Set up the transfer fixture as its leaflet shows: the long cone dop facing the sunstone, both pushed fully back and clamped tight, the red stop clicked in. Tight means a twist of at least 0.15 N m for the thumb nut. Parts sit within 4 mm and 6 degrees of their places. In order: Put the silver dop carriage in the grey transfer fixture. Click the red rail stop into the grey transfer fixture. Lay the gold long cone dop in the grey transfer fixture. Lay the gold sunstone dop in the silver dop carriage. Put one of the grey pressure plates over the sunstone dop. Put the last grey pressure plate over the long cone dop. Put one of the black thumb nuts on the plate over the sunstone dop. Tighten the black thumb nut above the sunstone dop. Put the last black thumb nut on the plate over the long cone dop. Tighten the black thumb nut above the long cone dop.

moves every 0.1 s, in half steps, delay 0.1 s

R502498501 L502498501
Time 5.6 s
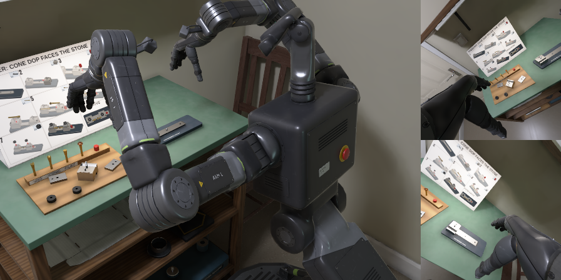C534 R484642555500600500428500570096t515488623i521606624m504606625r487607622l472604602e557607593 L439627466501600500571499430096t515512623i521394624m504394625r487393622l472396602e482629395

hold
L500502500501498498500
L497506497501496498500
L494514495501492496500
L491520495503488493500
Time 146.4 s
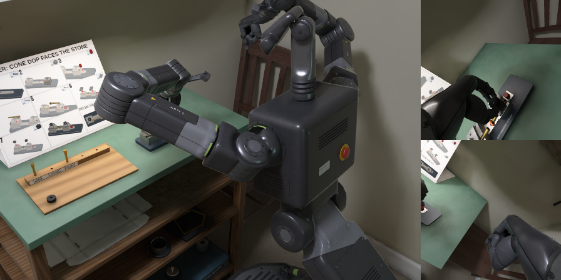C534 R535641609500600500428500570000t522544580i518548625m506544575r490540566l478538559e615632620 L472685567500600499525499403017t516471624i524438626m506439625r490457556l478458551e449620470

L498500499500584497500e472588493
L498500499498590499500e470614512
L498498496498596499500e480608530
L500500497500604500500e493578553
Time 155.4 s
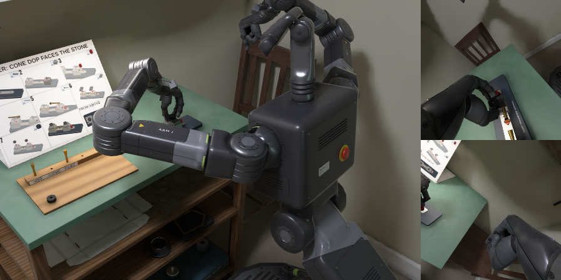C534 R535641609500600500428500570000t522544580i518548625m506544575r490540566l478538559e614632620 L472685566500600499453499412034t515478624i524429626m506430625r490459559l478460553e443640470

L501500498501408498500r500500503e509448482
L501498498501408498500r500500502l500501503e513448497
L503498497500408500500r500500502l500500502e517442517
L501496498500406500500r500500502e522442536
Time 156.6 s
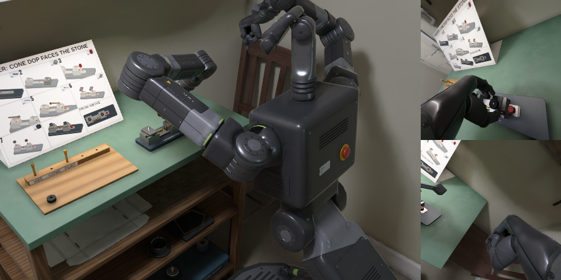C534 R535641609500600500428500570000t522544580i518548625m506544575r490540566l478538559e614632620 L470685567500600502600500496036t515478624i523428626m506428625r490460566l478461559e458617495

L503500497498374499500e557500579
L503498497498374499500e560492569
L503498497498386499500e551496554
L501498498498428499500e533500535
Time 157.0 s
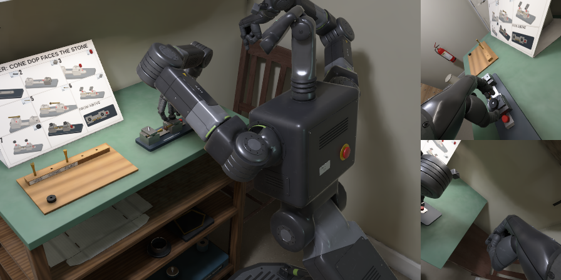C534 R535641609500600500428500570000t522544580i518548625m506544575r490540566l478538559e614632620 L470685566499600501570499572036t515478624i523428626m506428625r490460566l478461559e469617510

L500498497500470500500
hold
hold
Li500501500m500501500
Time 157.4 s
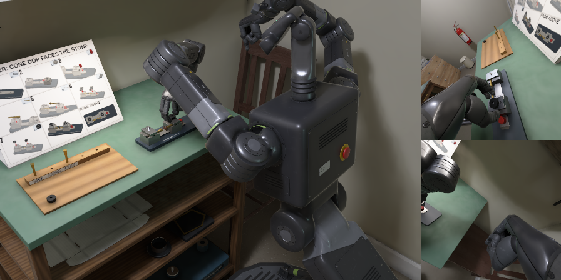C534 R535641609500600500428500570000t522544580i518548625m506544575r490540566l478538559e614632620 L470685566499600501552500585036t515478624i523428626m506428625r490460566l478461559e473616514

Lt500495500i500506500m500505500
hold
Lt500495500i500506500m500505500
Lt500496500i500506500m500505500
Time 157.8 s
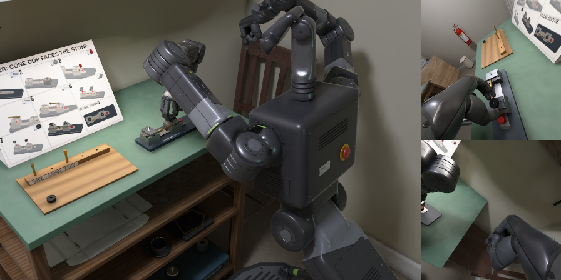C534 R535641609500600500428500570000t522544580i518548625m506544575r490540566l478538559e614632620 L470685566499600501553500585026t515474624i523433626m506433625r490460566l478461559e473617514

L500498497t500496500i500506500m500505500
Lt500496500m500505500
L500498497500510500500t500501500i500501499m500506500
L498498499500524500500t500495499i500505499m500502499
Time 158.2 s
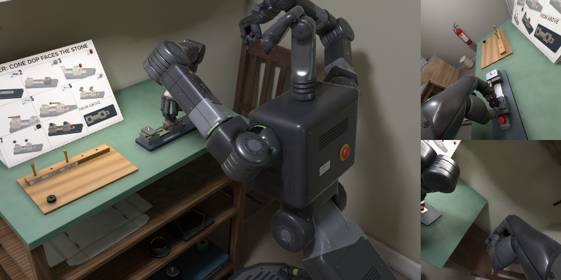C534 R535641609500600500428500570000t522544580i518548625m506544575r490540566l478538559e614632620 L470685566499600501554500584020t515472625i524437626m506438626r490460566l478461559e473616514

L498498499501554498500t501489497i499507498m500503498r500500498l501499498
L498498499501588498500t501484495i499509497m500505496r500500497
L500498497500612500500t501489497i499506498m500504498r500500497l501499497e477468445
L500498497502622501500t501489497i499506498m500505498r500500497e470470435
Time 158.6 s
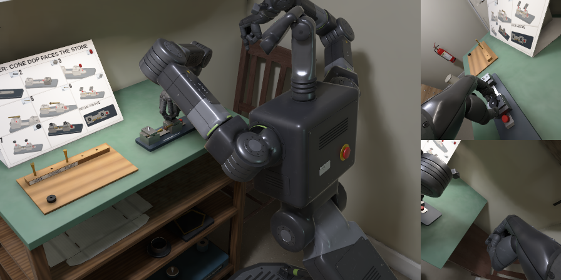C534 R535641609500600500428500570000t522544580i518548625m506544575r490540566l478538559e614632620 L470686566501600501583499556018t515471624i524439625m506438625r490460564l479461557e471614510

L501498498500622500500t501487497i498507498m500506498r500500497l500500498e461478424
L501496498500622500500t501486496i498508498r500500497l500500498e451492414
L500498497500620500500r500500497l500500498e446506405
L500498497500620500500r500499497l500499498e444520398
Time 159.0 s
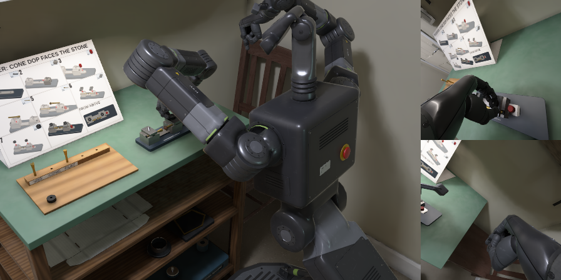C534 R535641609500600500428500570000t522544580i518548625m506544575r490540566l478538559e614632620 L470686567501600500597499477018t515471624i524438626m506438625r490460560l479460554e464610496

L500498497501620498500l500499498e444532395
L500498497501618498500e449542402
L500498497503610500500r500499498l500499498e457546416
L500498497503600500500e468546438
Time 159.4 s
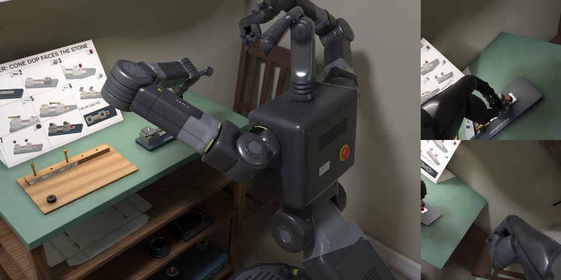C534 R535641609500600500428500570000t522544580i518548625m506544575r490540566l478538559e614633620 L471686567501600499552499415018t516471624i524438626m506438625r490459558l478459552e453615477

L500498497501592498500
L500498497500582500500r499498499
L500498497500578500500
L500498497500574500500
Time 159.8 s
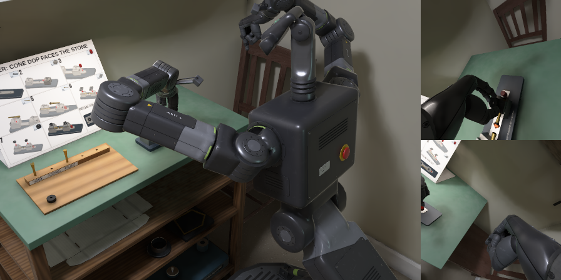C534 R535641609500600500428500570000t522544580i518548625m506544575r490540566l478538559e614632620 L472685567500600499495499400018t517471624i524438626m506439625r490457556l478458551e447623468

L500498497500574497500
L500498497498574499500
L501498498500576500500t497486496i499510497e494542533
L503498497500574500500
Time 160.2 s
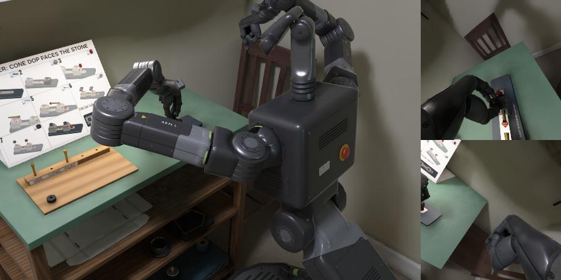C534 R535641609500600500428500570000t522544580i518548625m506544575r490540566l478538559e614632620 L472685566501600499449499414017t518470624i524437626m506439625r490457556l478458551e444634469

L503498497500574500500
L501498496500574500500t495487496
L502498494500574500500
L502498494500556500500e509510546
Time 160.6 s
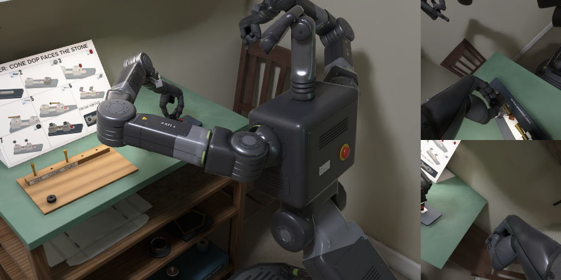C534 R535641609500600500428500570000t522544580i518548625m506544575r490540566l478538559e615632620 L472685566500600499415500448017t518470624i525437626m506439625r490457556l478458551e444641478

hold
hold
hold
Lt493487496i498508497
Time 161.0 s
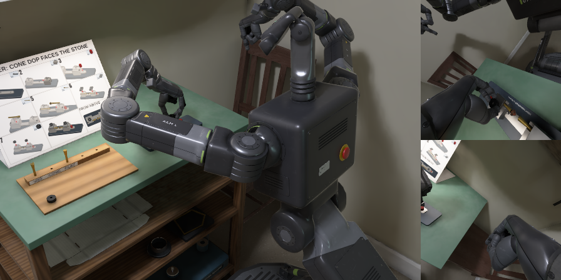C534 R535641609500600500428500570000t522544580i518548625m506544575r490540566l478538559e614632620 L472685565500600499407500465017t518470624i524439626m506439625r490457556l478458551e446642484

L500498497t495492497i499505498m500503498
L500498497500496500500t499498500i500501500m500501500
L500498497500488500500t500501500i500499500m500499500
L500498497500472500500t500501500i500499500m500499500
L500498497500452500500t500502500i500498500m500498500
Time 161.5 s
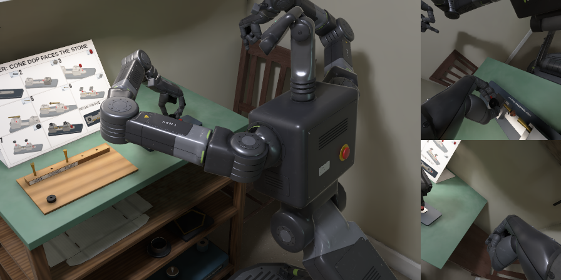C534 R535641609500600500428500570000t522544580i518548625m506544575r490540566l478538559e614632620 L472685565500600499408500460020t519472624i525437626m505437625r490457556l478458551e445642483

L498498499502428501500t500502500i500497500m500498500e493476442
L500498497502410501500t499506500i500491500m500492500r500501502l500501501e496460435
L500496497502402501500t498506500m501492500r501504503l501503503e502448440
L503496497501410498500t497504500i499495499r500501505l501502505e511438458
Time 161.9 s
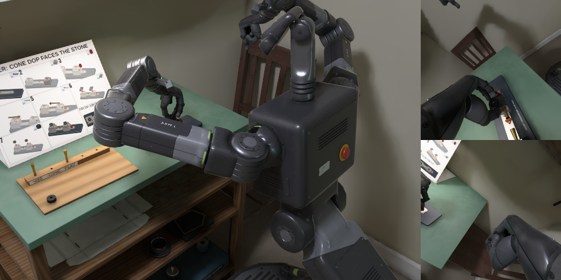C534 R535641609500600500428500570000t522544580i518548625m506544575r490540566l478538559e614632620 L472686566500600498439499421030t518476624i525431626m505432625r490458557l478459551e444637473

L503494500501442498500r500501504e513448477
Lr500499505l500500502e508472493
L501504498500496500500l500499503
Lr500500502
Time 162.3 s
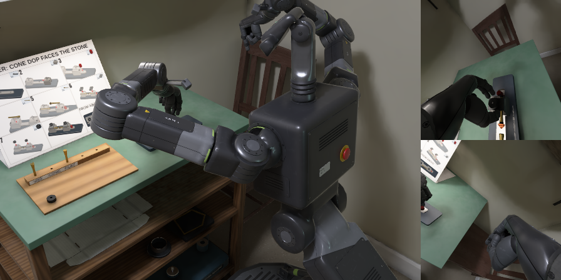C534 R535642609500600500428500570000t522544580i518548625m506544575r490540566l478538559e614633620 L472686566501600499468499405036t516479624i524428625m506428625r490459563l478461556e446629468

Lt499499500m500501500r500501503l501500503
Lt499495500i500504500m500505500
Lm500505500
Lt500495500i500504500m500505500
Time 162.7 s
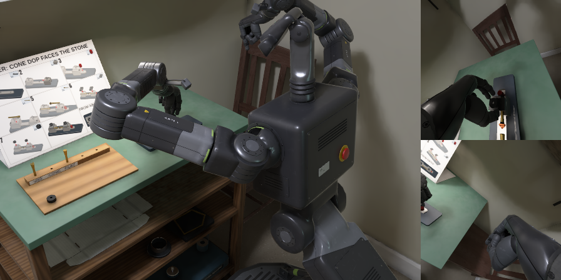C534 R535641609500600500428500570000t522544580i518548625m506544575r490540566l478538559e614633620 L472685566501600499468500405031t515476624i524430625m506431625r490460566l479461559e446628468

Lt500496500i500504500m500505500
Lt500496500i500504500m500505500
Lt500499500i500504500m500505500
Lt500501500i500504500m500503500
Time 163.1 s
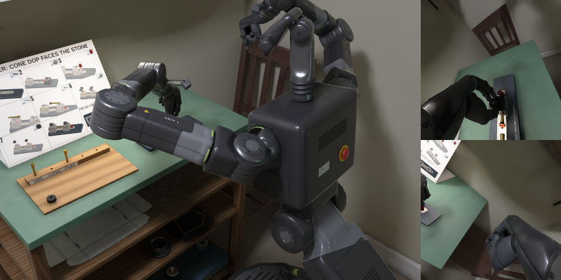C534 R535641609500600500428500570000t522544580i518548625m506544575r490540566l478538559e614633620 L472685566501600499468500405021t515472625i524435625m506436626r490460566l479461559e446628468

Li500504500m500500499
L500498497500510500500t501493498i500501499m500504498
L500498497500526500500t502481495i499505498m500508497r500500497l500500498
L500498497500540500500t502478493i499507497m499511496
L501498498500546500500t501481494i499509498r500500497l501500497
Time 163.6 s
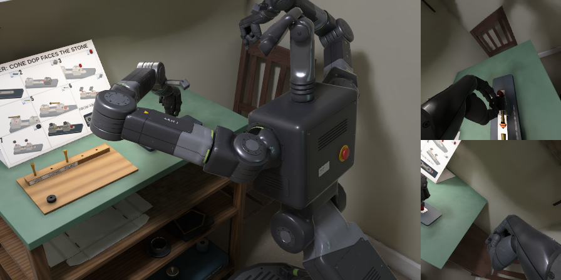C534 R535641609500600500428500570000t522544580i518548625m506544575r490540566l478538559e614633620 L472685566501600499461499408019t515471624i524437625m506438625r490460565l479461559e445630468

L504498498500546500500r500500497e495528525
L504498498500546500500t499482494i498510497r500500497l501500498e499522527
L504498495500546500500t498479493i498511496m500510496r500500497l500500498e500520528
L503498497500548500500t497476491i498512496m501511495r500500497l500500498e501520534
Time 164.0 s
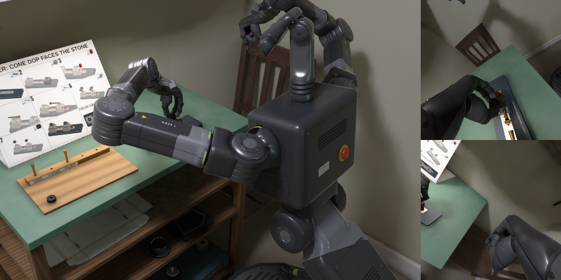C534 R535641609500600500428500570000t522544580i518548625m506544575r490540566l478538559e614633620 L472685566500600499436499423017t519470624i524437625m505440625r490460561l479461556e444636472

L503498497500546500500t496474490i498513496m501512495l500500498e502520535
L504498495500548500500r500499497l500499498e504518539
L505498494500536500500t493474490i498513495l500499498
L505500494498520499500i498514495
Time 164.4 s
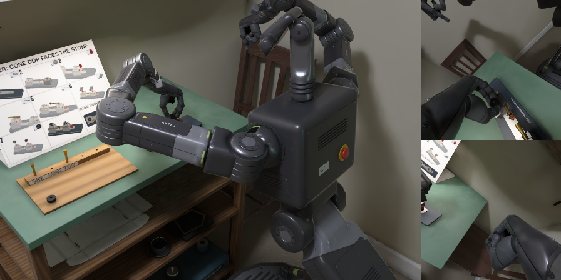C534 R535641609500600500428500570000t522544580i518548625m506544575r490540566l478538559e614632620 L471685566500600500416500446016t521469624i524437625m506440625r491460558l479460553e445639478

Lt492474489r499499499l500499499
hold
Lt491474489i498513495r499498499l500499499
Lt496482494i498509497m500508496r500499500
L505498494499498502500t498495499i499503499m500502499r500501500
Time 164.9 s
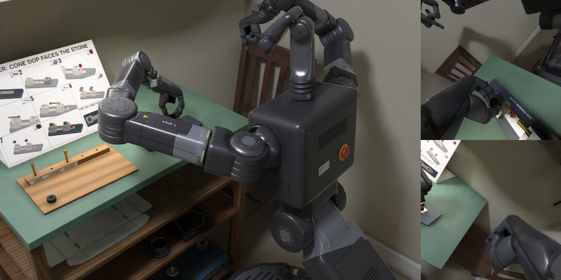C534 R535641609500600500428500570000t522544580i518548625m506544575r490540566l478538559e614632620 L472685566500600500411500453016t521469624i524437625m506440625r490458556l478459551e445640480

L505498494499494502500t500501500i500499500m500499500l500501501
L504498495499488502500t500501500i501499500m500498500
L501498496498484499500t500501500i500497500m500498500
L500500497500482500500t500501500i500497500m500498500
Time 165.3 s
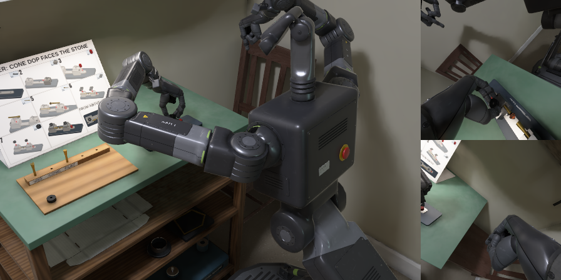C534 R535641609500600500428500570000t522544580i518548625m506544575r490540566l478538559e614632620 L472685566500600499413500450020t521472624i524437625m505438625r490459556l478459552e445640479

L498496499500484500500t499505500i500494500m500492500r500500502l501500501
L498486499t497509499i500491500m501486499r500502503l501501504
L498472499t496507500m501490500r500501505l501501503
L500466500t496504500m501496500l501501505
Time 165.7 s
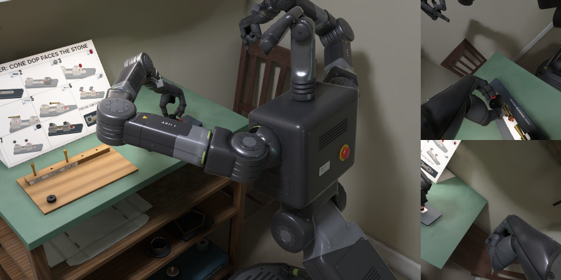C534 R535641609500600500428500570000t522544580i518548625m506544575r490540566l478538559e614632620 L472685566500600499418500442033t520477624i524430625m505430625r490460558l478460553e445639478

L501466498e505480504
L501474498r500500502l500500503
L500482497t499500500r500500502l500500502
Lr500500502
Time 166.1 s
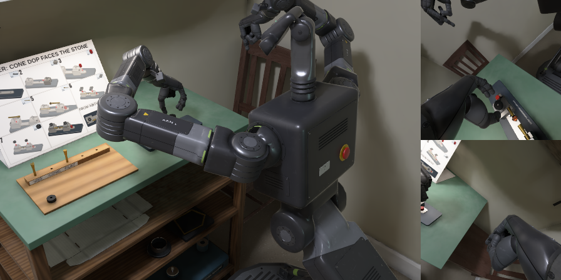C534 R535641609500600500428500570000t522544580i518548625m506544575r490540566l478538559e614632620 L472679566500600499418500442041t516481624i524426625m506425625r490460563l479461558e445636478

L500496497r500500502
hold
L503496497r500499501
hold
hold
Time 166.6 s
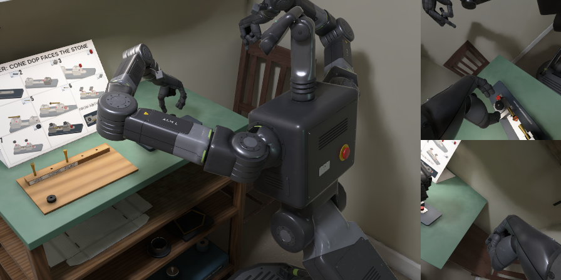C534 R535641609500600500428500570000t522544580i518548625m506544575r490540566l478538559e614632620 L472678566500600499418499442041t515481624i524426625m506425625r490460565l479461559e445636478

L498498496500496500500
L487500481500482500500t500497500m500501500
L472502462500464500500t500493499i500502500m500503499r500500499l500500499
L458504440500446500500t500498500i500500501m500501500r500500501l501500500
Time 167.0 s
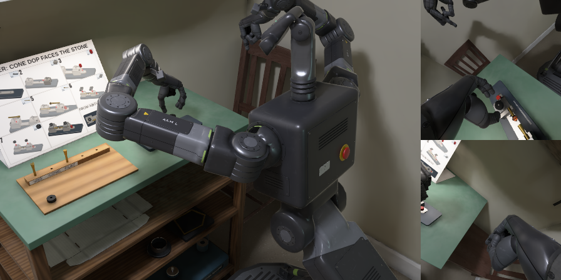C534 R535641609500600500428500570000t522544580i518548625m506544575r490540566l478538559e614632620 L471678565500600499421499439040t515480624i524426625m506426625r490460566l479461559e445635476

L450504431500436500500t500502500i500501500r500500501e497490392
L447506426500428500500l500500501e505486386
L445506425500424500500e514488388
L444506423500424500500e519492394
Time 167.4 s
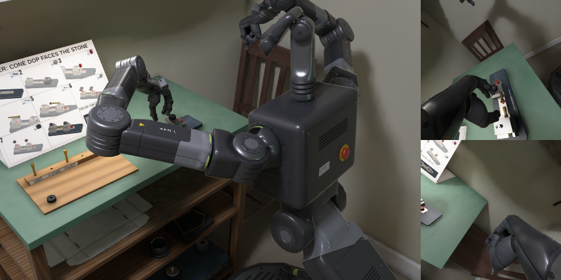C534 R535641609500600500428500570000t522544580i518548625m506544575r490540566l478538559e614632620 L462679553501600499451499413038t515479624i524427625m506427625r490460566l479461559e444634456

L442510422500424500500
L439504422500424500500
L442506422500424500500
L441506424500424500500
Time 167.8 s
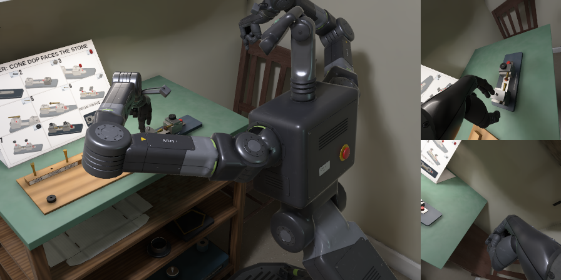C534 R535641609500600500428500570000t522544580i518548625m506544575r490540566l478538559e614632620 L450681539501600500500500400038t515480624i524427625m506427625r490460566l478461560e448634436

L440506425500422500500
L440506425497422500500
L442506425497422500500e519514461
L445506425499424502500e516512467
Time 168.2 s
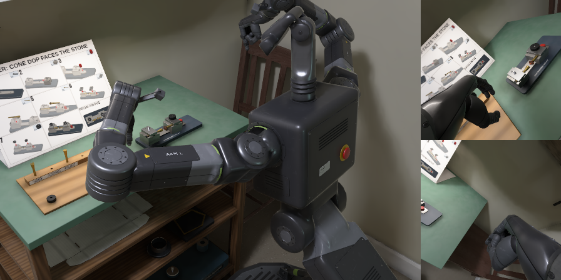C534 R535641608500600500428500570000t522544580i518548625m506544575r490540566l478538559e614632620 L438683525502600501550500413038t515480624i524427625m506427625r490460566l478461560e452638424

L444506423500422500500e514512473
L444504423498422499500
L444508423497424500500
L442508422497422500500
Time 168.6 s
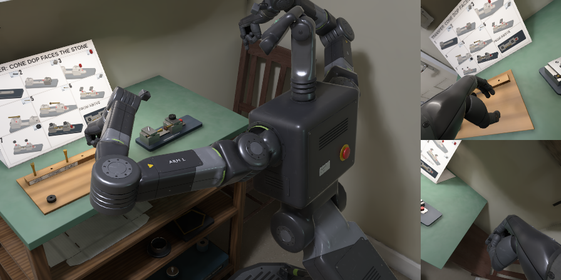C534 R535641608500600500428500570000t522544580i518548625m506544575r490540566l478538559e614632620 L426684511502600502586500449038t515480624i524427625m506427625r490460566l478461560e455641418

L441506421497422500500
L442506422497424500500
L442506422497422500500
L442506422498422499500e496490512
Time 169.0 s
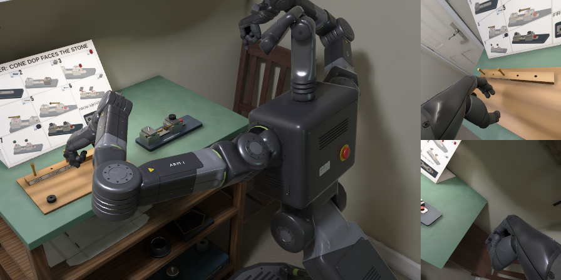C534 R535641608500600500428500570000t522544580i518548625m506544575r490540566l478538559e614632620 L414686496501600502600499497038t515480624i524427625m506427625r490460566l478461560e456643416

L441506424498424499500
L444506426498426499500
L447506432497430500500
L459508446497444500500
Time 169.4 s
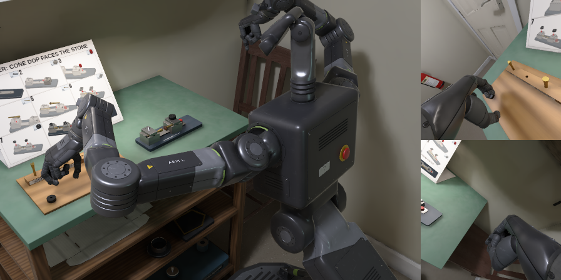C534 R535641608500600500428500570000t522544580i518548625m506544575r490540566l478538559e614633620 L401688481500600502588499547038t515480624i524427625m506427625r490460566l478461560e454642418

L471510463497460500500
L485508480500478500500
L495504491500490500500
L500502497
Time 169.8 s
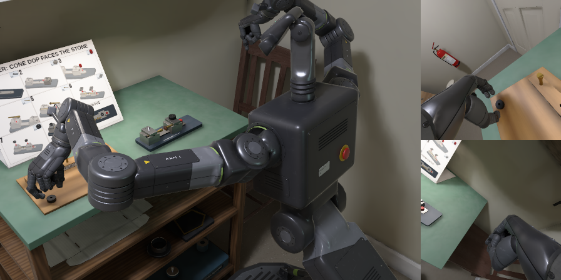C534 R535641608500600500428500570000t522544580i518548625m506544575r490540566l478538559e614633620 L394690473500600502571499571038t515480624i524427625m506427625r490460566l478461560e453641422

hold
L502500501
hold
hold
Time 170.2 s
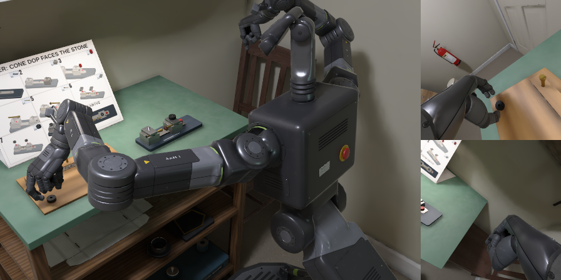C534 R535641608500600500428500570000t522544580i518548625m506544575r490540566l478538559e614633620 L394691472500600502570499571038t515480624i524427625m506427625r490460566l478461560e453641422

hold
hold
hold
L504496501
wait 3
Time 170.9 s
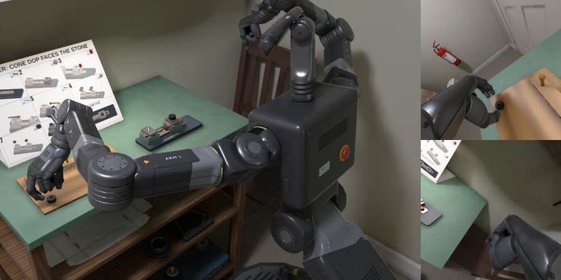C534 R535641608500600500428500570000t522544580i518548625m506544575r490540566l478538559e614633620 L394691472500600501570499571038t515480624i524427625m506427625r490460566l478461560e453641422

L503512503
L502528504499500502500
L502534504
L502526501e499498504
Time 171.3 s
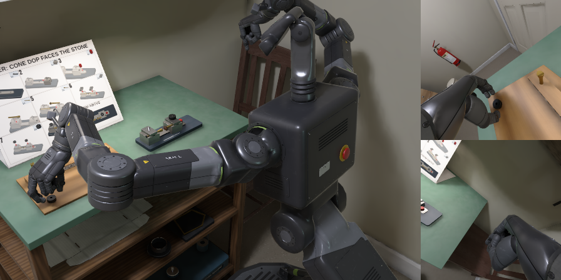C534 R535641608500600500428500570000t522544580i518548625m506544575r490540566l478538559e614633620 L394694473500600501570500571038t515480624i524427625m506427625r490460566l478461560e452642422

L503514500
L503506500
L504502498
hold
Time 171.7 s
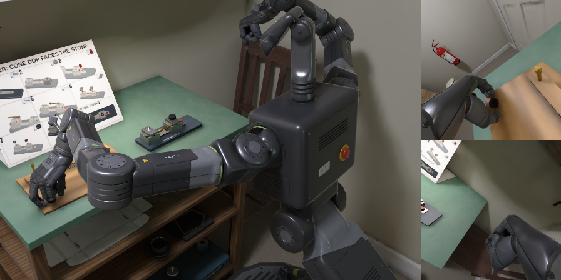C534 R535641608500600500428500570000t522544580i518548625m506544575r490540566l478538559e614632620 L394698473499600501570500571038t515480624i524427625m506427625r490460566l478461560e452642423

hold
hold
Lt500498500i500502500m500503500
L503498500t500495500i500504500m500505500
Lm500505500
